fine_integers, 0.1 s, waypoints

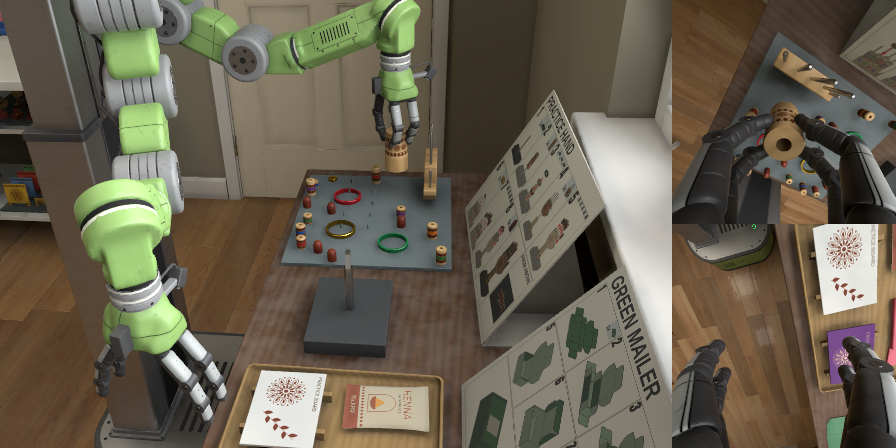R 200 -564 135, 0 1 -100, 98 -20 -1, 126, tips 18 -74 147, 18 74 147, -18 74 147, -18 -74 147. L 452 160 148, 1 0 -100, 50 -87 0, 21, tips 19 18 146, 18 -19 146, -18 -19 145, -18 19 146. Base. Camera 533 -1164 771, -14 84 -53, 99 13 -5
20041,-56393,13462,-24279,-19776,-57,12610,1843,-7384,14667,1843,7367,14672,-1842,7368,14672,-1842,-7366,14673,45151,16028,14767,30321,8141,122,2097,1938,1801,14562,1842,-1895,14590,-1842,-1889,14549,-1842,1855,14578,0,0,0

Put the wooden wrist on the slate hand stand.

20081,-56377,13425,-24133,-19977,-51,12610,1842,-7381,14669,1842,7362,14674,-1842,7362,14675,-1842,-7362,14675,45082,16009,16842,30310,8195,34,679,1825,-687,13268,1842,1783,12496,-1842,1784,12552,-1842,-1843,12485,0,0,0
